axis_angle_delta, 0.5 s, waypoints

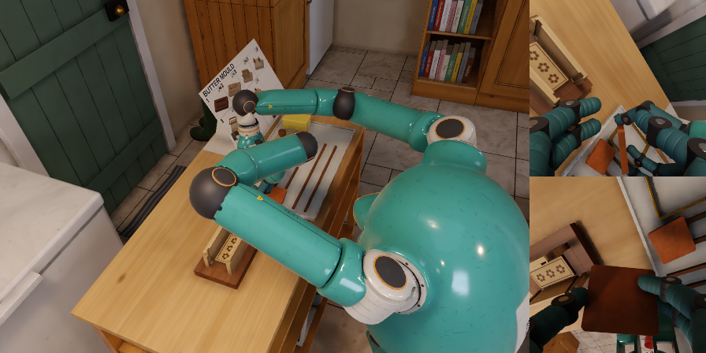R 522 -53 985, -15 17 -97, -22 -97 -14, 54, tips 0 -36 145, 12 27 145, -12 42 147. L 483 20 1057, 69 6 -72, 65 -50 58, 31, tips 0 25 145, 12 -24 147, -12 -23 147. Base. Camera -61 648 1855, 44 -57 -69, -83 -56 -7

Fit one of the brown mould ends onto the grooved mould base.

right position: 0.0 0.0 0.0; rotation: 0.30 -0.95 -0.04 0.1; gripper: 3.9; thumb: 0.0 0.9 -0.1; index: 0.0 0.0 0.0; middle: 0.0 -1.6 -0.2
left position: -1.3 -6.8 -2.1; rotation: -0.85 0.31 0.42 10.7; thumb: 0.0 0.0 0.0; index: 0.0 0.0 0.0; middle: 0.0 0.0 0.0
base: 0.0 0.0 0.0
